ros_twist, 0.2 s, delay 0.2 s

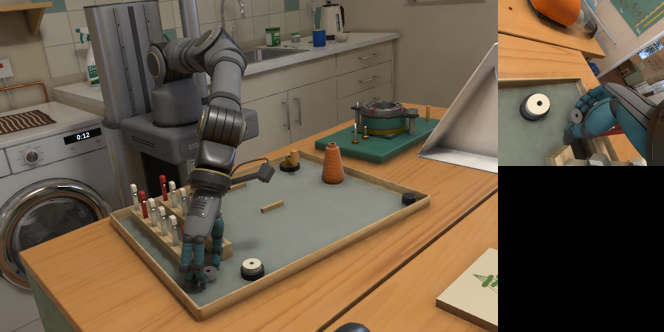R 606 -320 882, 0 0 -100, 38 -92 0, 34, tips 12 16 104, 18 63 105, 3 63 106. Base. Camera 1102 -629 1264, -72 59 -36, 66 75 -9

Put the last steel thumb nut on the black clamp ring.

twist: {linear: {x: 0.000, y: 0.000, z: 0.000}, angular: {x: 0.00, y: 0.00, z: 0.00}}
gripper: {position: 0.026}
thumb: {thumb_x: 0.005, thumb_y: 0.024, thumb_z: 0.001}
index: {index_x: -0.001, index_y: -0.023, index_z: 0.000}
middle: {middle_x: 0.000, middle_y: -0.030, middle_z: 0.000}
cmd_vel: {linear: {x: 0.000, y: 0.000}, angular: {z: 0.00}}
